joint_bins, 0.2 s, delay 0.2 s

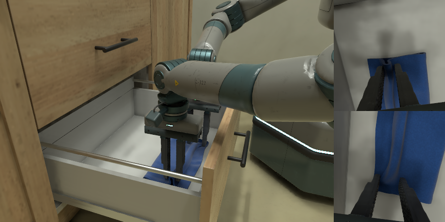R joints 62 -18 -104 68 67 -76 2, 439 248 122, 0 0 -100, 100 0 0, 37. L joints 17 62 -38 107 58 -82 123, 451 450 135, 0 0 -100, 100 0 0, 22. Torso joints 150. Camera 279 958 558, 32 -85 -42, -94 -35 0

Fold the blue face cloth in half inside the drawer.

128 128 128 128 128 128 128 74 128 127 128 125 128 130 126 29 128
